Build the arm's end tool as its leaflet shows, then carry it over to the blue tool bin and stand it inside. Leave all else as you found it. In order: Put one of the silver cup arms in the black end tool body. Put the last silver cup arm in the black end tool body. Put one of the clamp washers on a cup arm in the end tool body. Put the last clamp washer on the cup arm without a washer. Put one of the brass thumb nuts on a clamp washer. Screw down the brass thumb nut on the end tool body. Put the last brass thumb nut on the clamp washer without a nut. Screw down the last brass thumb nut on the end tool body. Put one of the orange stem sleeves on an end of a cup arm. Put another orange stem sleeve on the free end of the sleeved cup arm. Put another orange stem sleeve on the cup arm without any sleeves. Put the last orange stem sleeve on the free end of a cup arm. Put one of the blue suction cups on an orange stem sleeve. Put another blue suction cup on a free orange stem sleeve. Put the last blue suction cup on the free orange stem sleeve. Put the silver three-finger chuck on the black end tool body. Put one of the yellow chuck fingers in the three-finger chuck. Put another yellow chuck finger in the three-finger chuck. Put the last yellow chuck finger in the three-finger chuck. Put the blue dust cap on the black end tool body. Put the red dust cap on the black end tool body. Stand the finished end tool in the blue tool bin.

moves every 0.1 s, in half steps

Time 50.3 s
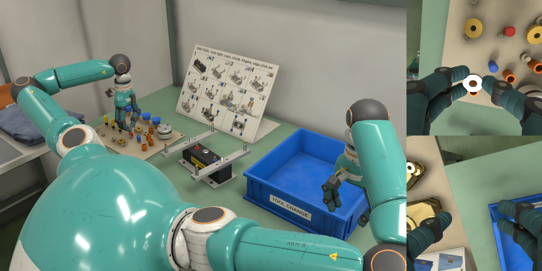C531 R572647408501600500439501579051t500466645i512534647m488534647e560612338 L428669551499600500555500584013t500516645i512487646m488485646e360617522

L606482426498538499500
L607482428498538499500
L610482431498538499500
L612482431498536501500
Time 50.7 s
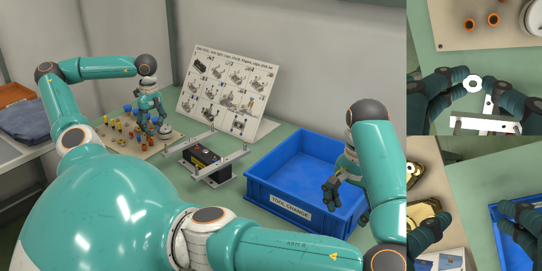C531 R572647408501600500439501579051t500466645i512534647m488534647e560612338 L448666537499600500574501567013t500516645i512487646m488485646e378610531

L611484427500536500500e611458528
L606486426499538498500e612458516
L603486427498538499500e612462507
L603488427498538499500
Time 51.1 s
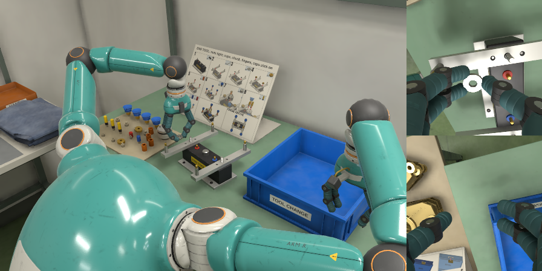C531 R572647408501600500439501579051t500466645i512534647m488534647e560612338 L475662519498600500592502540013t500516645i512487646m488485646e403601536

L608488423499538498500
L608488423500538500500
L604488426500536500500e620482470
L582500443499530498500
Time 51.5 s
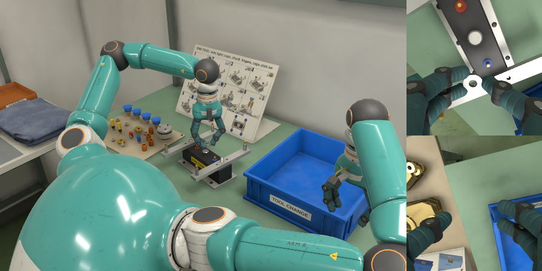C531 R572647408501600500439501579051t500466645i512534647m488534647e560612338 L498660503497600500599503513013t500516645i512487646m488485646e431597532

L549520466499520498500
L523530486498512499500
L510526499
L503516503
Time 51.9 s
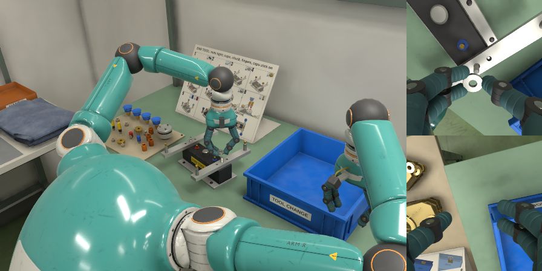C531 R572647408501600500439501579051t500466645i512534647m488534647e560612338 L506664498498600499600502502013t500516645i512487646m488485646e439599530

hold
hold
hold
L501502504
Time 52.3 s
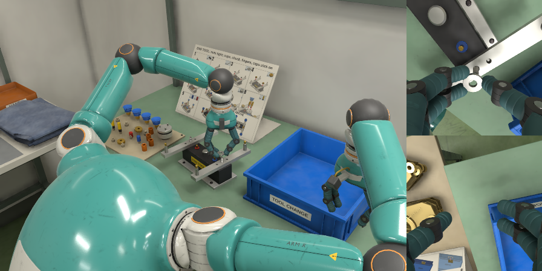C531 R572647408500600500439500579051t500466645i512534647m488534647e560612338 L506665499498600499600502502013t500516645i512487646m488485646e439599530

L504502507499500498500
hold
hold
hold
L500502500
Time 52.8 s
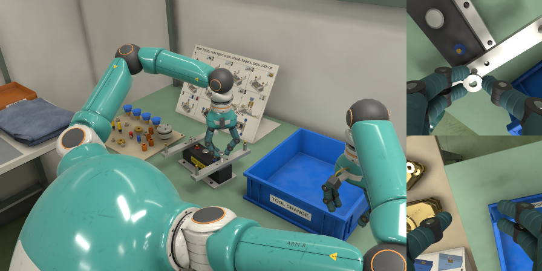C531 R572647408500600500439500579051t500466645i512534647m488534647e560612338 L506665499499600499600501502013t500516645i512487646m488485646e439600531

L501506502
L503510503
L502512501
L502510501
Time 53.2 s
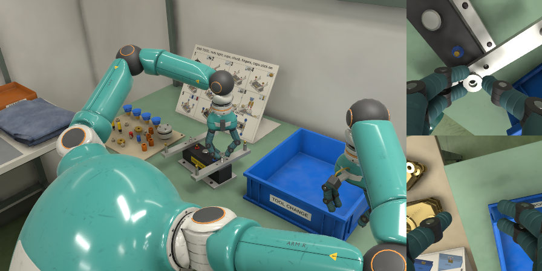C531 R572647408500600500439500579051t500466645i512534647m488534647e560612338 L507668500499600499600501502013t500516645i512487646m488485646e439600531

L500506500
L500502500
L500502500
L500502500
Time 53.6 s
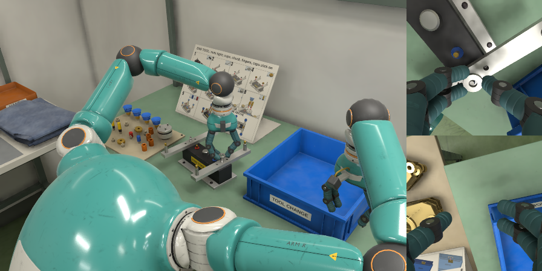C531 R572647408500600500439500579051t500466645i512534647m488534647e560612338 L507668500499600499600501502013t500516645i512487646m488485646e440601531

L499502498
hold
L499502496
hold
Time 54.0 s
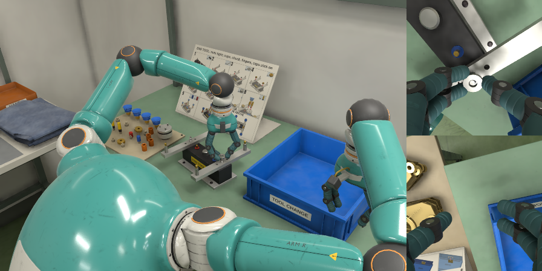C531 R572647408500600500439500579051t500466645i512534647m488534647e560612338 L506669499499600499600501502013t500516645i512487646m488485646e440601531

L500504500
L501506502
L498508501
L500498500
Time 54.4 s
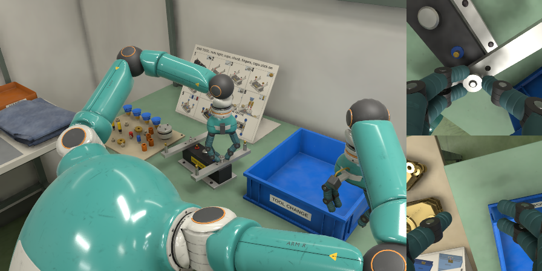C531 R572647408500600500439500579051t500466645i512534647m488534647e560612338 L506670499499600499600501502013t500516645i512487646m488485646e440601531

hold
hold
hold
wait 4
L501502502499500498500
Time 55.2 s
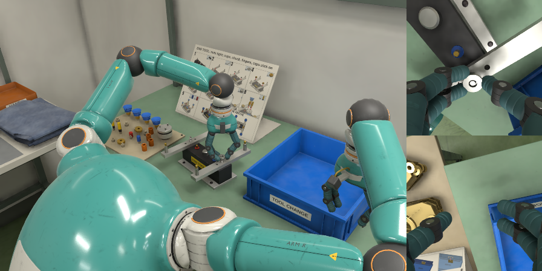C531 R572647408500600500439500579051t500466645i512534647m488534647e560612338 L506669499499600499600501502013t500516645i512487646m488485646e440601531

Lt500492497i500504499
L501502502
hold
L501504502
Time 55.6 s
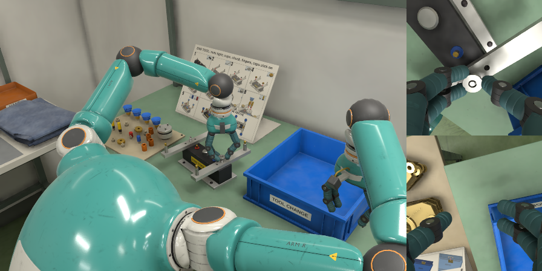C531 R572647408500600500439500579051t500466645i512534647m488534647e560612338 L506669500500600499600500502013t500516645i512486646m488485646e439601532

hold
hold
L502504501
L502506501
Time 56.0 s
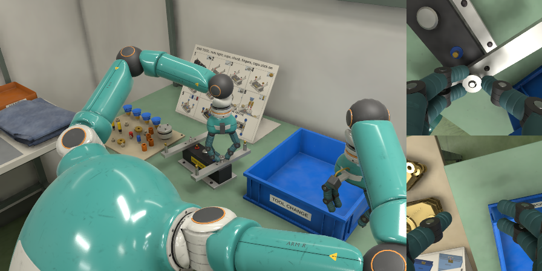C531 R572647408500600500439500579051t500466645i512534647m488534647e560612338 L507670500500600499600500502013t500516645i512486646m488485646e440602532

L501506502
L500500500
hold
hold
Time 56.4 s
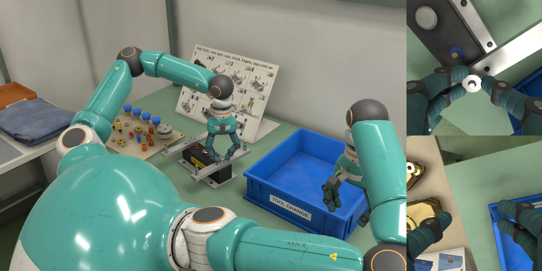C531 R572647408500600500439500579051t500466645i512534647m488534647e560612338 L507670500500600499600500502013t500515645i512486646m488484646e440602532

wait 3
L501500502t500494498m500507498
Lt500497499i500502499m500503499
Lt500501500i500499500m500499500
Lt500502500i500498500m500498500
Lt500503500i500497500m500497500
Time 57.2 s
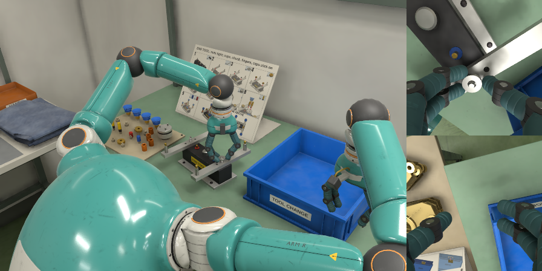C531 R572647408500600500439500579051t500466645i512534647m488534647e560612338 L507670500500600499600500502017t500517645i512484647m488482647e440602532

Lt500504500i500496500m500497500
Lt500505500i500494500m500495500
Li500495500m500497500
Lt500503500
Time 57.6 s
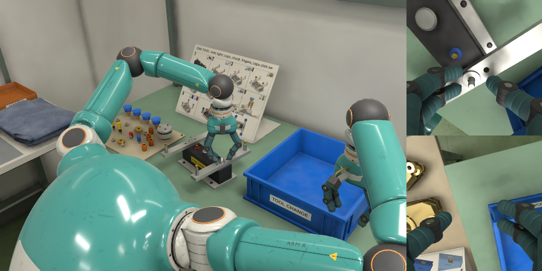C531 R572647408500600500439500579051t500466645i512534647m488534647e560612338 L507670500500600499600500502028t500523645i512478647m488478647e439602532

Li500498500
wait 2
L500498500
L500486500
L500466500
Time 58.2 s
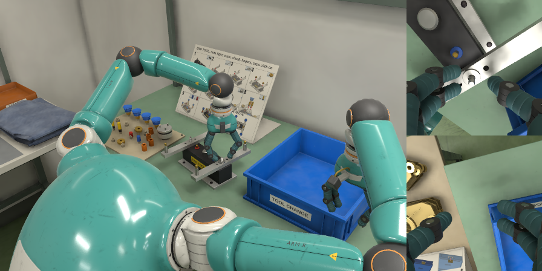C531 R572647408500600500439500579051t500466645i512534647m488534647e560612338 L507669500500600499600500502029t500524645i512477647m488478647e439601532

L497440505500496500500
L491422513500492500500
L461440531500478500500
L425476551501464502500
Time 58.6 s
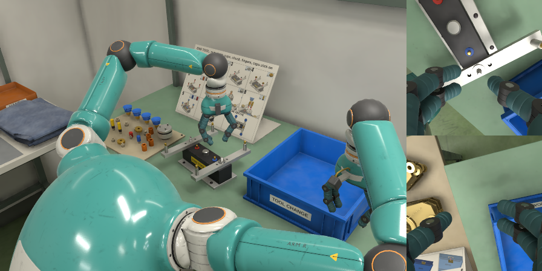C531 R572647408500600500439500579051t500466645i512534647m488534647e560612338 L501655505500600499599500514029t500524645i512477647m488478647e433597531

L402504566501458502500e390502523
L394518570500456500500e380510518
L396524569500456500500
L398526569501456502500
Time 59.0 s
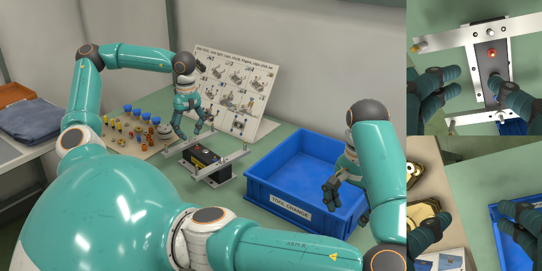C531 R572647408500600500439500579051t500466645i512534647m488534647e560612338 L478659520501600499589500546029t500524645i512477647m488478647e408600535

L400526568501456502500
L402528568501456502500
L402526566501456502500
L401522564501456502500
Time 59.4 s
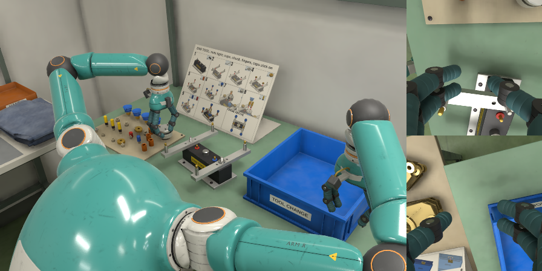C531 R572647408500600500439500579051t500466645i512534647m488534647e560612338 L456665534501600499569500573029t500524645i512477647m488478647e384608533

L402520566501456502500
L403520572501456502500
L403520572502456501500
L402518566502456501500
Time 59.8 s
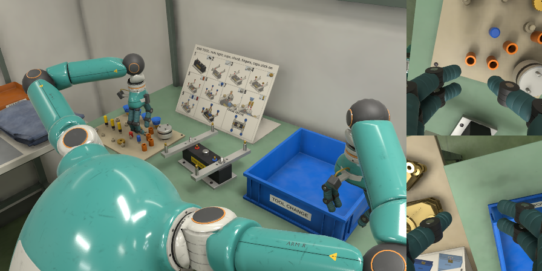C531 R572647408500600500439500579051t500466645i512534647m488534647e560612338 L435669549501600499541500591029t500524645i512477647m488478647e366615526

L403520563501456502500
L404524565500456500500e454526467
L402526568500456500500
L402526568501456502500
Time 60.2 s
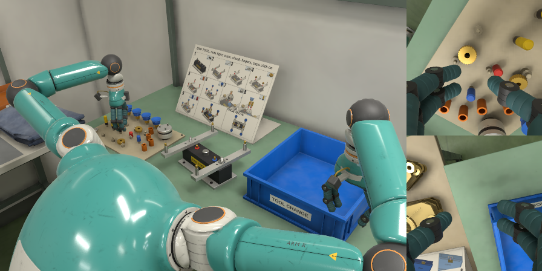C531 R572647408500600500439500579051t500466645i512534647m488534647e560612338 L413674564501600499508501600029t500524645i512477647m488478647e355620518

L401526564501454504500
L403522561502456501500
L405520563502458501500e489508489
L409520562501460502500
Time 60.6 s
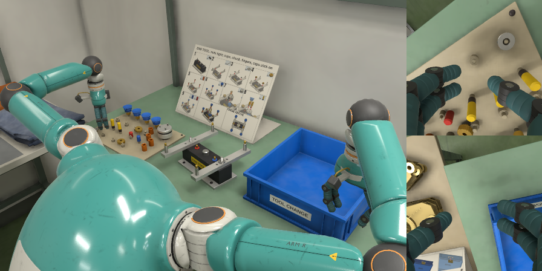C531 R572647408500600500439500579051t500466645i512534647m488534647e560612338 L394679576500600499479501598029t500524645i512477647m488478647e352621514

L428520548500466500500
L449522532502476501500
L474518517502486501500
L489516507
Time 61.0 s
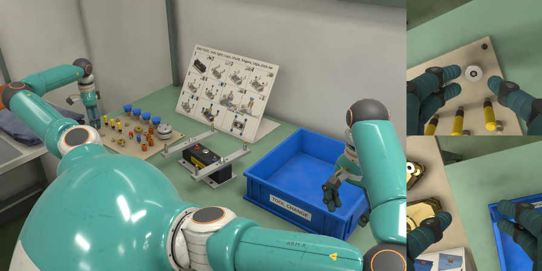C531 R572647408500600500439500579051t500466645i512534647m488534647e560612338 L382683583500600499460500592029t500524645i512477647m488478647e353620515

L499510502
hold
hold
L501508498
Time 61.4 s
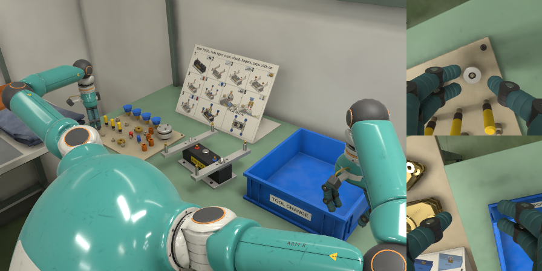C531 R572647408500600500439500579051t500466645i512534647m488534647e560612338 L382684584500600500460500592029t500524645i512477647m488478647e353620515

L501516496
L499518496500498500500
L499514498
hold
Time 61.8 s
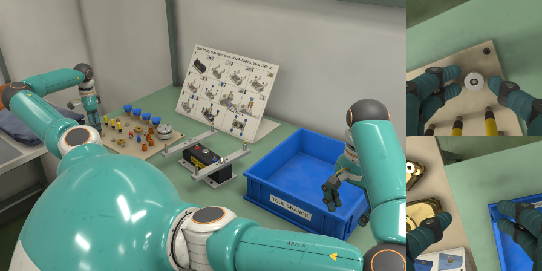C531 R572647408500600500439500579051t500466645i512534647m488534647e560612338 L382688583500600500459500591029t500524645i512477647m488478647e353620515

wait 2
Lt500496500i500505500m500506500
hold
Lt500496501i500505500m500506500
Lt500496501i500505500m500506500
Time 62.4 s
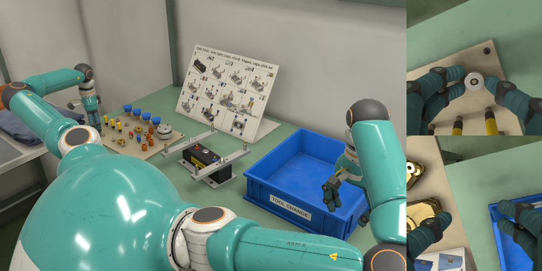C531 R572647408500600500439500579051t500466645i512534647m488534647e560612338 L382688583500600500459500591020t500520645i512482647m488483647e353620515

Lt500495500i500505500m500506500
Lt500494500i500505500m500506500
Lt500498499i500501500m500502499
Lt500495498i500503499m500504498
